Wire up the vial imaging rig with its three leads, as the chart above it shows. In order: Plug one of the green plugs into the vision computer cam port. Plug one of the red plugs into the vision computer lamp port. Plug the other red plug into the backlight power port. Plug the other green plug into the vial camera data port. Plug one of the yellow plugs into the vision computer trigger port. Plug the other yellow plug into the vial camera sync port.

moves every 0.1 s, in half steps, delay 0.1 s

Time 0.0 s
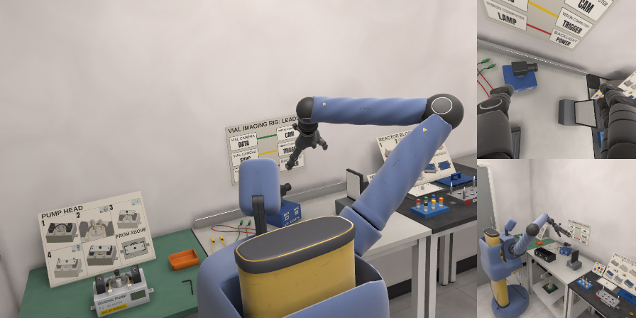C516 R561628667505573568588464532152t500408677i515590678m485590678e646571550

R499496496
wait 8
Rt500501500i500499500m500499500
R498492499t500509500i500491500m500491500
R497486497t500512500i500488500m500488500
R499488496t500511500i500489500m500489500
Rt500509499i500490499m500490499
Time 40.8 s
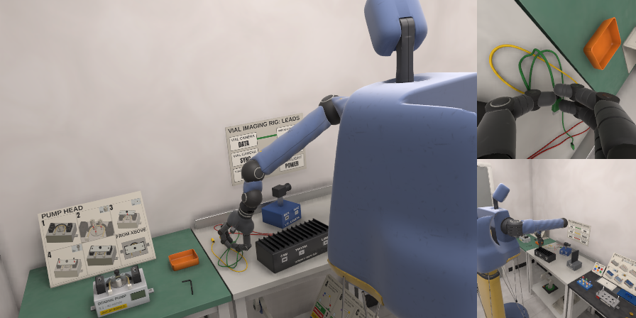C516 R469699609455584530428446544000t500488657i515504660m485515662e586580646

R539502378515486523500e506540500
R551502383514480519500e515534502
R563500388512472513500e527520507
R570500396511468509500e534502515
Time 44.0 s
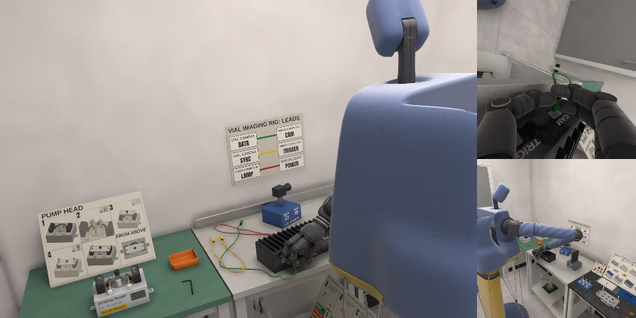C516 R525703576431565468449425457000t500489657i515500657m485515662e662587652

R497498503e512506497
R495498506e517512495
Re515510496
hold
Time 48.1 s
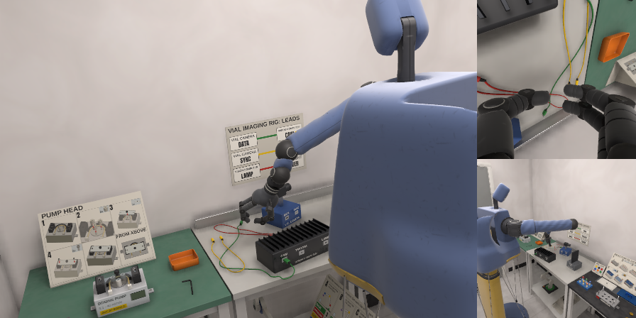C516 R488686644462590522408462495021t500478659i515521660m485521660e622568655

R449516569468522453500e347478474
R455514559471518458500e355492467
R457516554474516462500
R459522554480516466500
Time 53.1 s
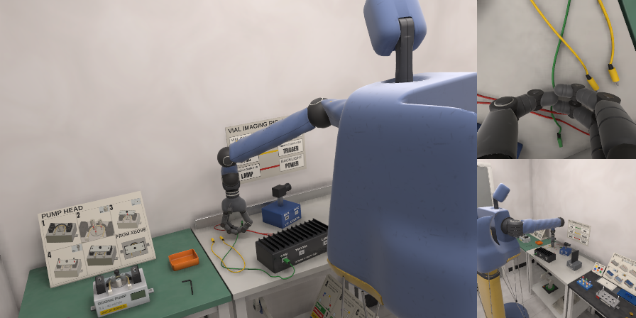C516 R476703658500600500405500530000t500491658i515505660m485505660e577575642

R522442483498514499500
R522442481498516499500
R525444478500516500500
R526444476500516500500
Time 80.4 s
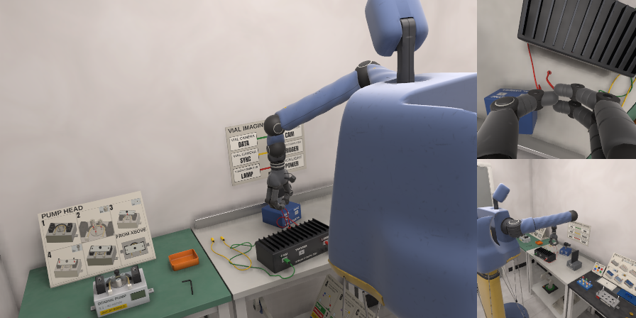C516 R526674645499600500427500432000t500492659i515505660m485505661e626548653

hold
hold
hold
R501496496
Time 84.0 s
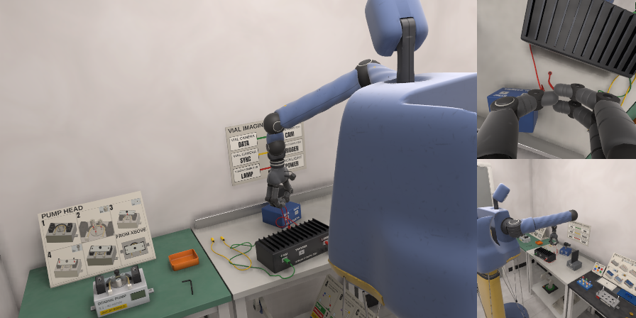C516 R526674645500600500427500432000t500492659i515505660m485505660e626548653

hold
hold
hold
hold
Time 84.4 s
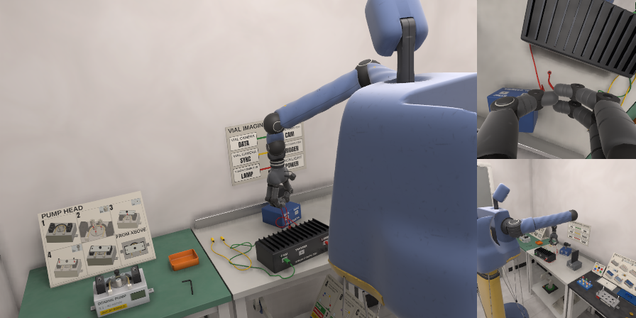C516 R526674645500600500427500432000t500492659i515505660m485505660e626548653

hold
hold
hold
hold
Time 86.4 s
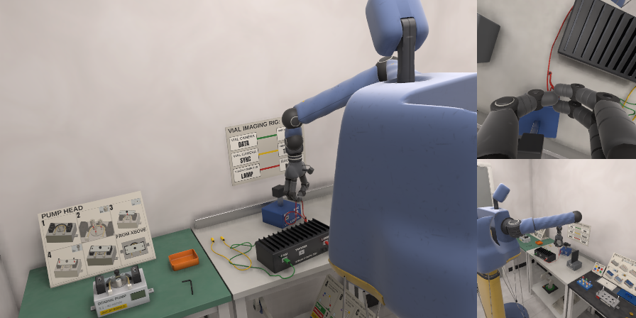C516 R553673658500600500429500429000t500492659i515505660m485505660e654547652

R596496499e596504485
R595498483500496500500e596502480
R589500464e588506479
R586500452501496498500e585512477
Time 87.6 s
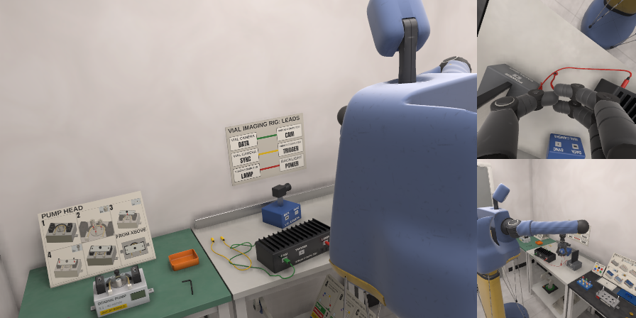C516 R605676645500600500434500425000t500492659i515505660m485505660e707554635

R537522504e532516482
R515530494e509516495
R491532478e490514507
R477526463e479510514
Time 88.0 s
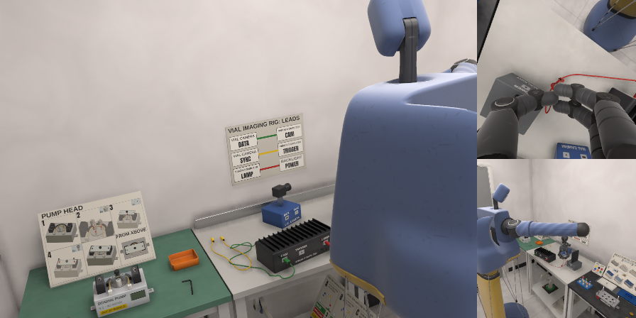C516 R611682646500600500434500425000t500492659i515505660m485505660e709557634

R472524454e478508517
R471526450e476512517
R471530452e474514518
R472534454e470514519
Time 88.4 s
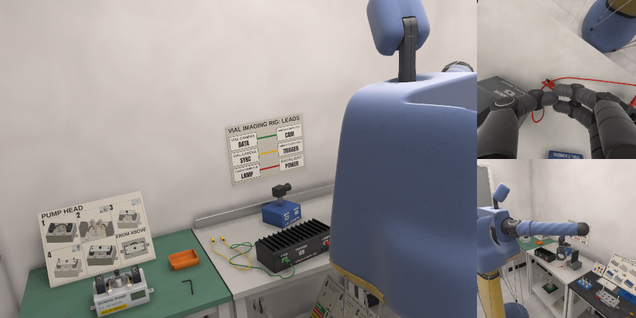C516 R605689637501600500434501425000t500492659i515505660m485505660e701559639

R474540460
R477546465e479538512
R479548471e488556508
R484548473e486550508
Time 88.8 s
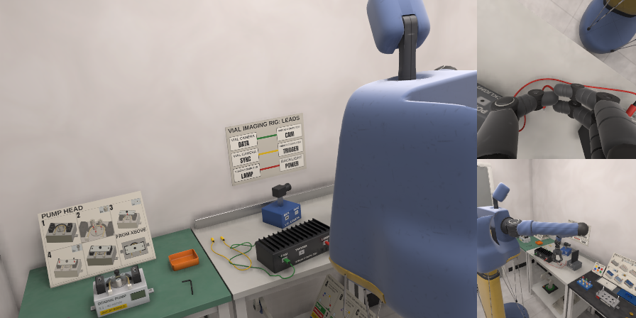C516 R600699629501600500434501425000t500492659i515505660m485505660e694566643

R486540479
R489534482
R493516492t500503496i500499497m500499497
Rt500493498i500510499m500510499
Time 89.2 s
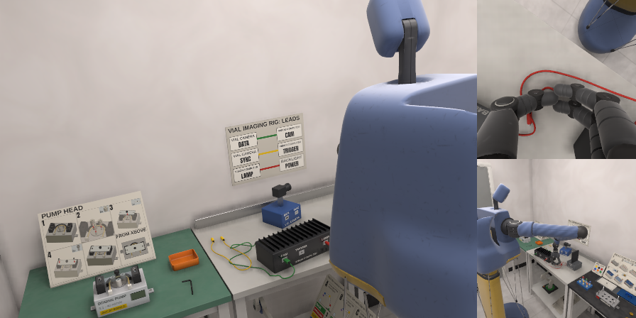C516 R597707625501600500434501425000t500492659i515505660m485505660e690571645

Rt500485501i500516500m500516500
R499496496t500484502i500518501m500518501
Rt500489501i500511501m500511501
hold
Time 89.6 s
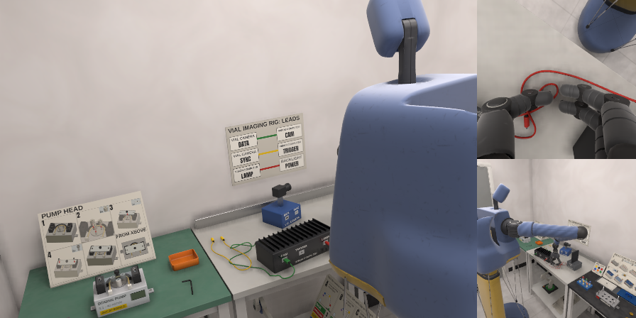C516 R597707625500600500434501425019t500478659i515520660m485520660e690571644

R499498498t500499499
hold
hold
R499494496t500502500
R499478496t500503499i500498499m500498499
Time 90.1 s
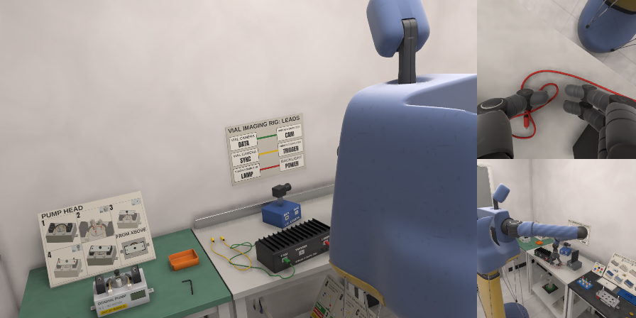C516 R597707625500600500434501425023t500477658i515522660m485522660e690571644

R500460500500502500500t500501500i500500501m500499500
R508452506500518500500t500502499i500498499m500498499
R517458514500538500500t500503499i500497499m500497499e535480484
R525472522500562500500t500500501i500499500m500500501e544490479
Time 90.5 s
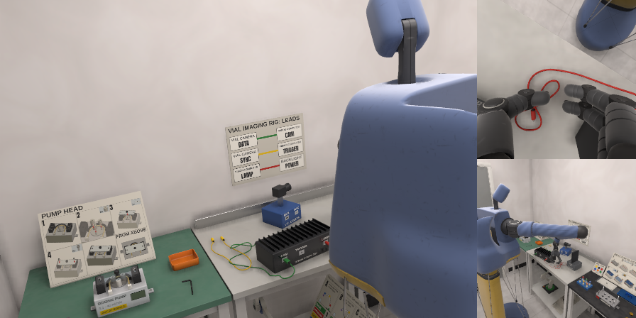C516 R600698628500600500420500439018t500479657i515520659m485520659e695567642

R532488530500578500500m500501501
R537500533500584500500m500501501e545504476
R537502535500586500500
R535500534500586500500
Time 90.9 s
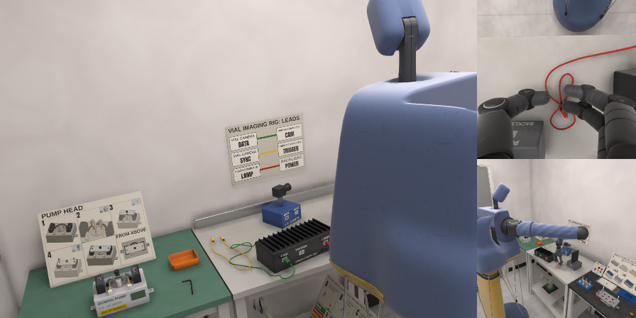C516 R606698635500600500401500489020t500478659i515520660m485521660e704567638

R534500532502584499500
R531500528502574499500e530504483
R526498524500564500500e527500484
R517498516500546500500
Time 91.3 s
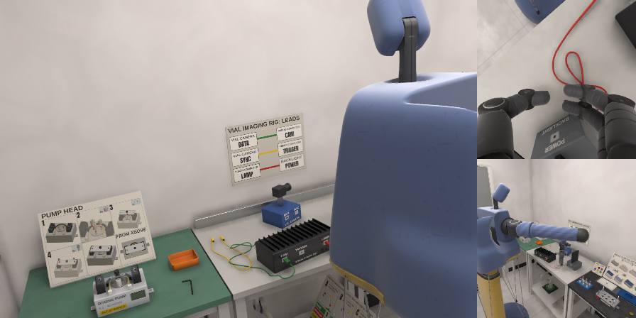C516 R613698641500600500410500544020t500478659i515520660m485521660e711568634

R513498509502530499500
R506498505502514499500
hold
R499496496500500500500
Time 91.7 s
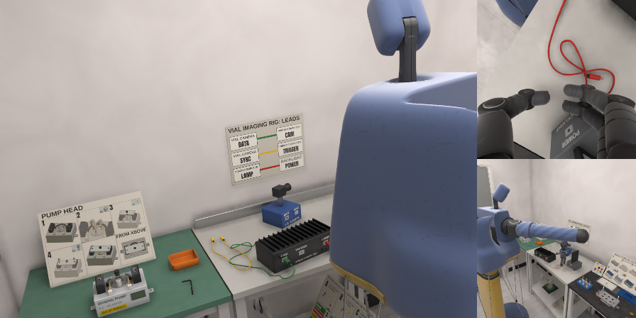C516 R615699643500600500417500556020t500478659i515520660m485521660e712568633

R499496496
R499498496500498500500t500504500i500496500m500496500
R491502490500486500500t500503499i500498499m500498499
R482508482500468500500t500503500i500497500m500497500
R472516475500446500500t500502499i500498499m500498499
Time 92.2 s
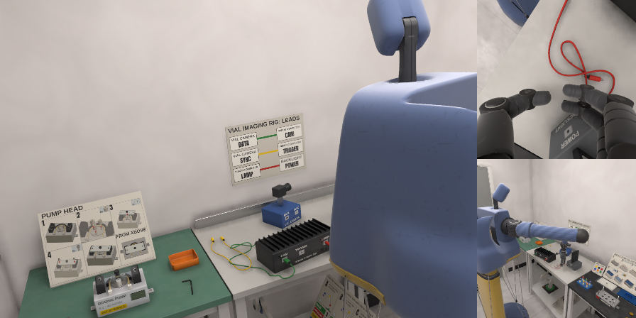C516 R613700641500600500411500546015t500481658i515518659m485518660e710569634

R465522466500430500500t500505497i500496498m500496498e463502523
R462524463500426500500t500500499i500499500m500499500
R465522466500432500500t500503499i500497499m500497499
R473522470500446500500t500498502i500501501m500501501
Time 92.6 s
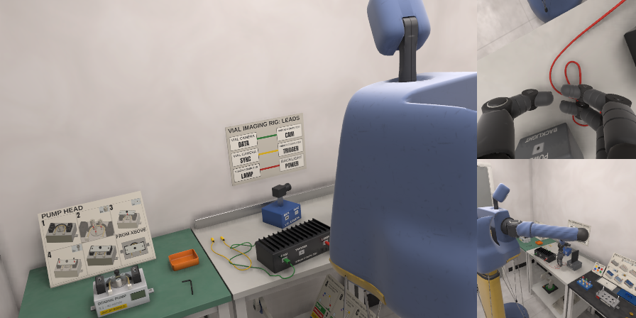C516 R606705636500600500400500502010t500483657i515516659m485516659e701570639

R479518479500460500500i500501501
R490520486500476500500
R496524493501488502500e494510502
R497524497
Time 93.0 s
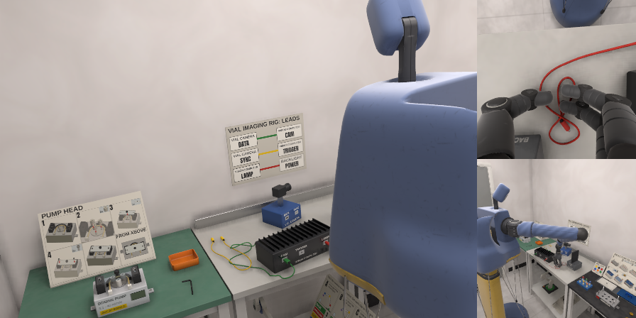C516 R603710632501600500403500476012t500482658i515516660m485516660e696572641

R497520497t500504500i500496500m500496500
R499510496t500505500
Ri500496500
Rt500504501i500496501m500496501
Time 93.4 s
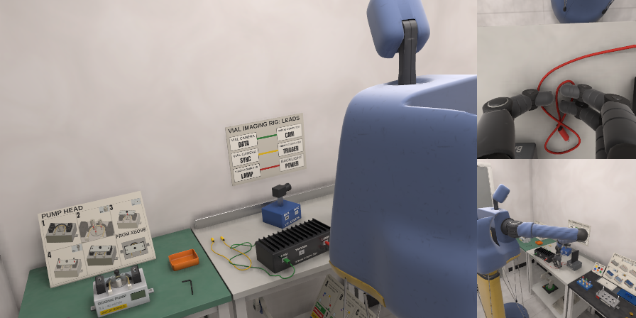C516 R602713632500600500403500475006t500486658i515514660m485514659e696573642

Ri500496501m500496501
Rt500503500i500495500m500496500
Rt500504500i500495500m500495500
Rt500504500i500495500m500495500
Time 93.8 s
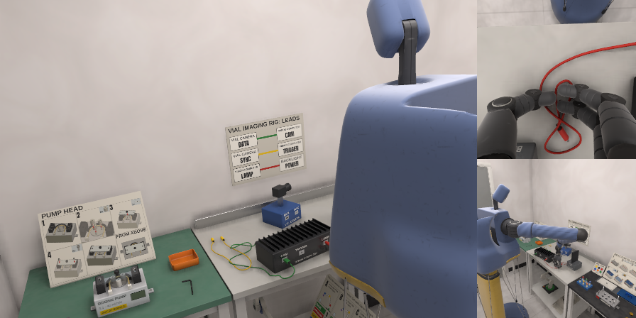C516 R602713632499600500403499475000t500489659i515510660m485511660e696573642

Rt500504500i500495500
Rt500504500i500495500m500495500
Rt500504500i500495500m500495500
Rt500500499i500499499m500499499
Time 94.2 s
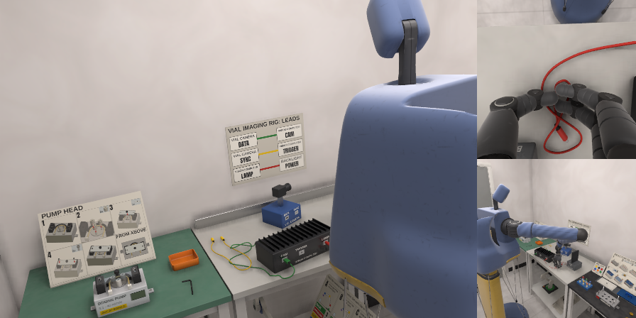C516 R602713632499600500403499475000t500492659i515507661m485508661e696573642

Rt500504497i500496498m500497498
Rt500507495i500493496m500494496
Rt500510494i500491495m500492496
hold
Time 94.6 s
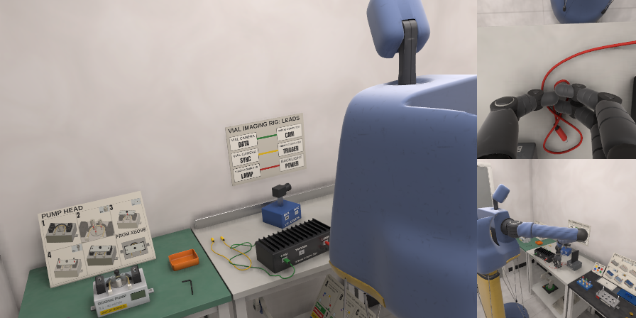C516 R602713632499600500403499475000t500492658i515507660m485506660e696573642

hold
hold
R501486498
R501470498
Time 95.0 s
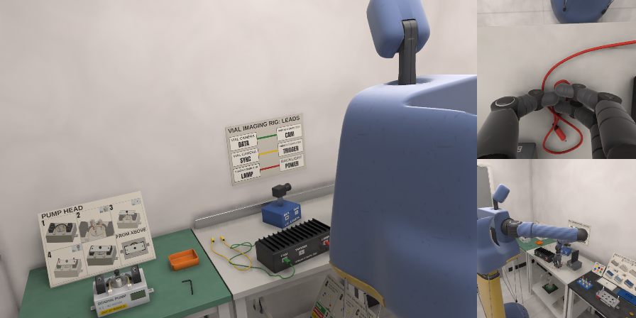C516 R603713632499600500403499475000t500493659i515507660m485506660e696573641

R501456496
R500450494
R502446493499498498500
R504446491499496498500e514474492
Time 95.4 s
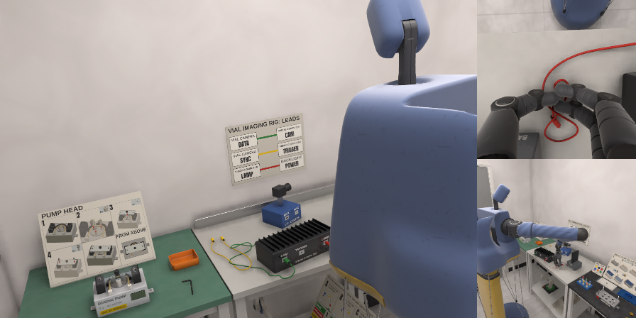C516 R603704632499600500403499475000t500493659i515506660m485506660e700569640

R505446490499494498500
R505448488500494500500
R505448488500494500500
R505448488499494498500
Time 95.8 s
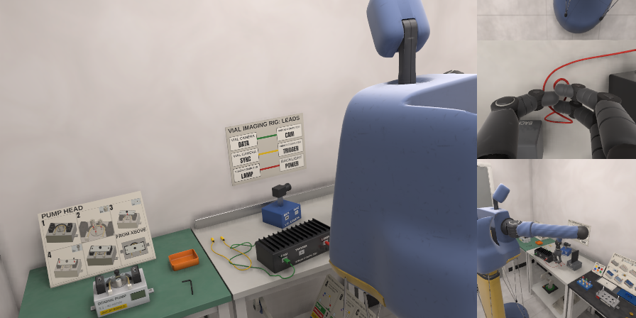C516 R604693630499600500404499471000t500493659i515506660m485506660e704565638

R505456490499496498500
R504466491500496500500
R500480494
hold
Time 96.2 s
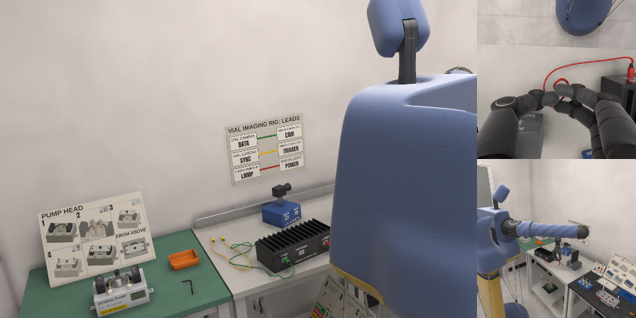C516 R605685628499600500405499468000t500493659i515506660m485506660e706562636

hold
R499498498499500498500
hold
hold
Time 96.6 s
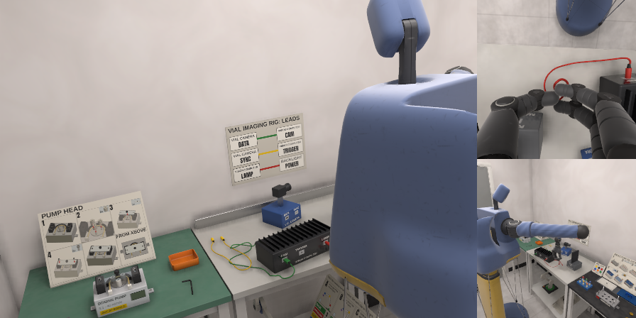C516 R605685628500600500405500468000t500493659i515506660m485506660e705562637

hold
hold
hold
R503478497504500501500
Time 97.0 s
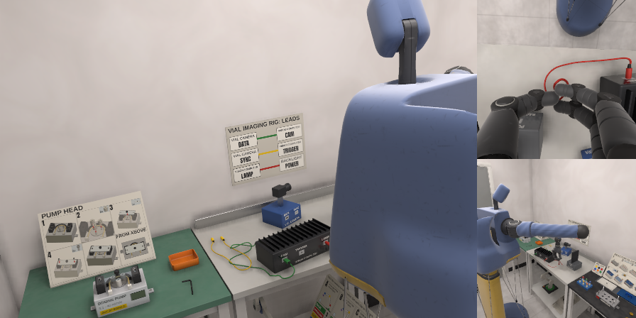C516 R605685628500600500405500468000t500493659i515506660m485506660e705562637

R506456498509500502500e527484484
R508440500511500503500e531480478
R508436500511502503500e537482477
R511434503511504503500e536486475
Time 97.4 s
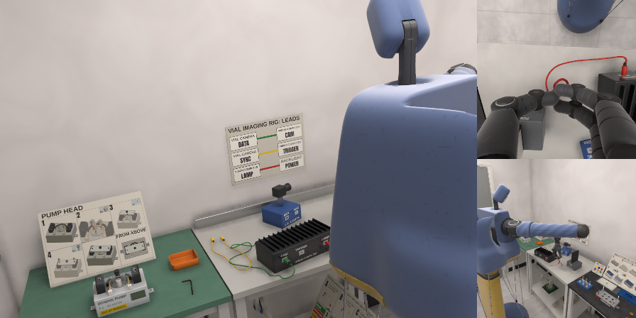C516 R607676629498600506405500468000t500493659i515506660m485506660e711558633

R514434504511506503500e536486473
R519436509509510502500
R522440510509514502500
R527442513509518502500
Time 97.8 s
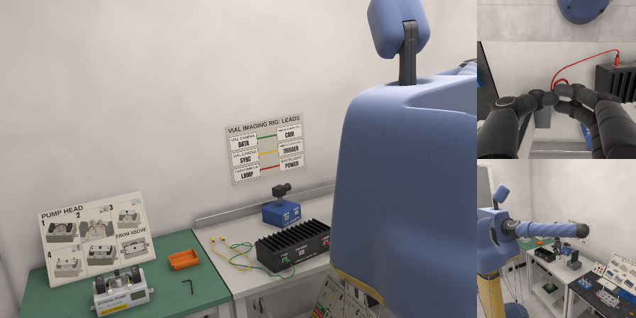C516 R611662631496599513403500474000t500493659i515506660m485506660e718555627

R527446515508522500500e534488475
R525452516508522500500e525476478
R520460513508518498500e518464482
R522466510506518498500e515464479
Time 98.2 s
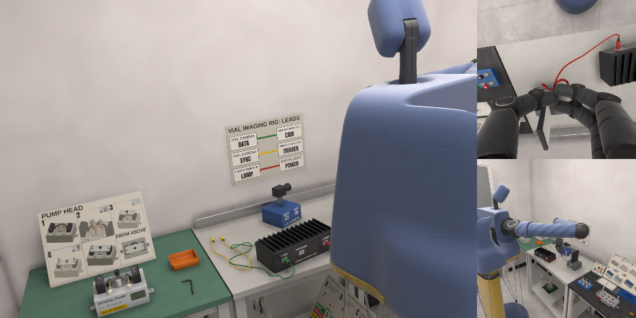C516 R617651635498598520400500490000t500493659i515506660m485506660e723550623

R522464510506518498500e517464478
R522464510506518498500e515468481
R520464511506518498500e513462482
R520466511504518499500e511464480
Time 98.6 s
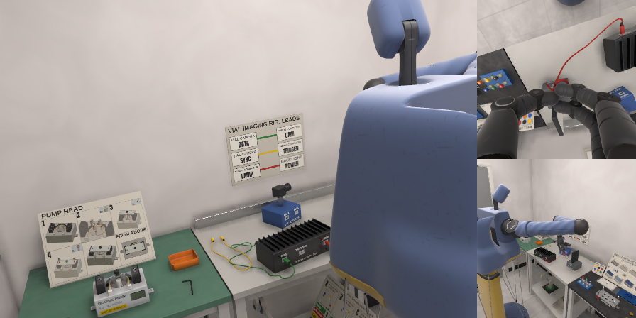C516 R622645638501597524400500502000t500493659i515506660m485506660e725541619

R517470510504516499500e511472482
R509482504504510499500e509486489
R502492499
hold
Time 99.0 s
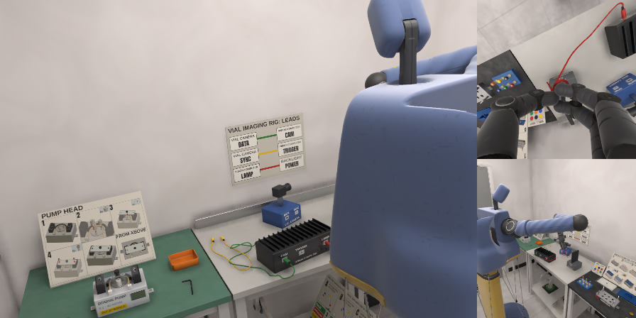C516 R625640640503596526401500512000t500493659i515506660m485506660e726536617

hold
R499496496
hold
hold
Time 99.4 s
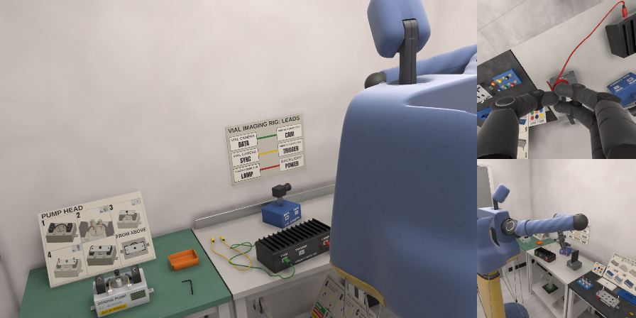C516 R625640640503596526401500511000t500493659i515506660m485506660e725536617

R497496497
hold
hold
hold
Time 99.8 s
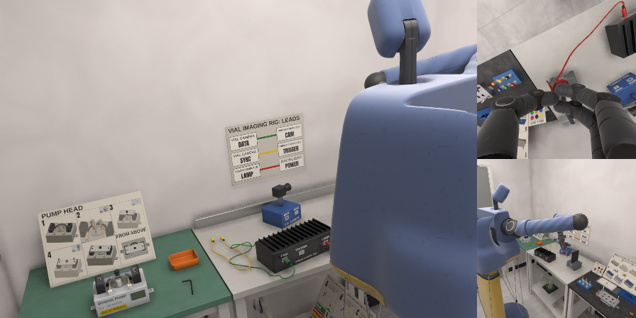C516 R624640640503596526401500511000t500493659i515506660m485506660e725535618

hold
hold
hold
R478502504502496501500
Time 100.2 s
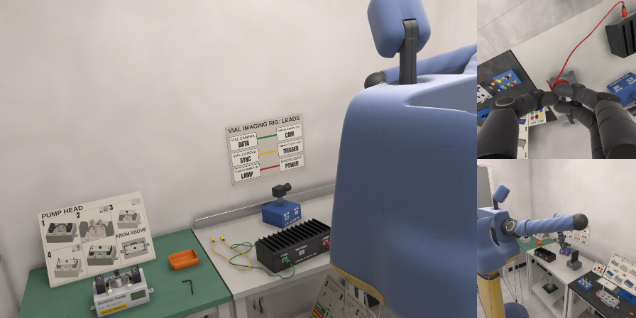C516 R624640640503596526401500511000t500493659i515506660m485506660e725535618

R453506512507492504500
R433508520512488505500
R422510525514484506500e456484529
R420514532513484509500e458490527
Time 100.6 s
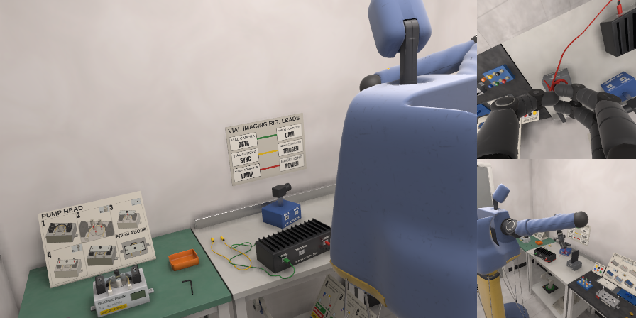C516 R614642644499595532400498505000t500493659i515506660m485506660e714530624

R423514537511486509500e466500525
R430514547511488509500e471510523
R438516558509490508500e475514520
R447518568506492507500e482520518
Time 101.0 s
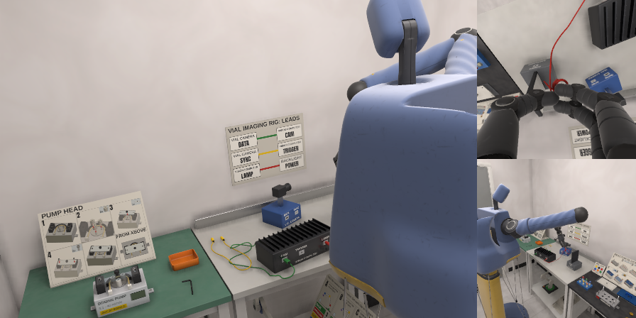C516 R598646653492592538400493495000t500493659i515506660m485506660e703528631

R457518573506496505500e484520517
R464518577e484520517
R467516580e482518516
R471516579e482518516
